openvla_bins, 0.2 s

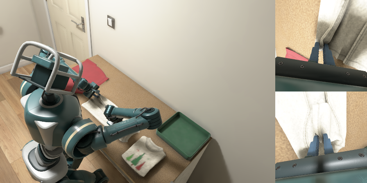R -110 216 1328, 21 49 85, 65 -71 25, 14. L -295 28 1515, 32 38 87, -61 78 -12, 13. Base. Camera 1097, 9 -73 -67

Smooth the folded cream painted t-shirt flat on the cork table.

128 128 128 128 128 128 36 128 128 128 128 128 128 36 128 128 128
